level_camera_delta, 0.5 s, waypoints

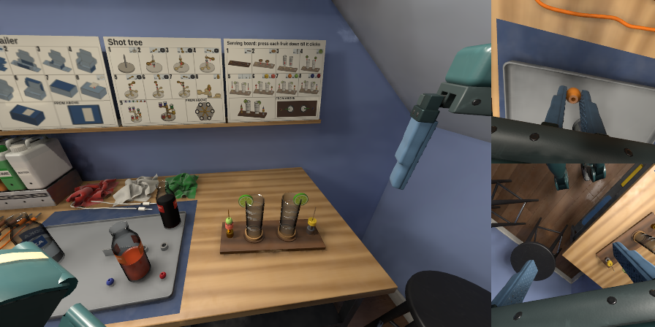R 225 107 143, 0 100 0, -90 0 44, 110. L -651 462 269, 0 100 0, -13 0 99, 20. Base. Head 26 29. Camera 513, 0 48 88, 100 0 0

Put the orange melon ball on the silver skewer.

R500500500 L516365506500500500490 B500500500
